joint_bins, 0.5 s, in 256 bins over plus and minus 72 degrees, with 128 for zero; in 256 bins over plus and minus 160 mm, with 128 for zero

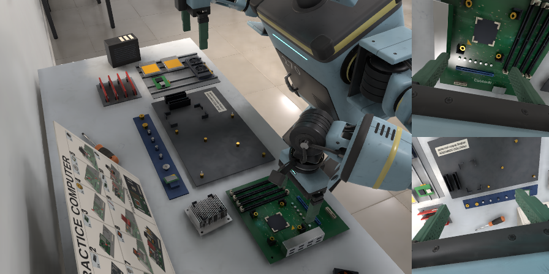R joints 137 23 -66 100 -68 115 -94, 423 -87 318, 0 0 -100, 0 100 0, 110. L joints 116 82 -83 135 91 -92 54, 356 348 83, 0 0 -100, 0 -100 0, 101. Torso joints 353. Base. Camera 739 734 732, -29 -69 -66, -92 40 -2

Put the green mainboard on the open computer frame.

128 128 128 128 128 128 128 255 125 128 126 127 124 132 127 233 128 128 128 128
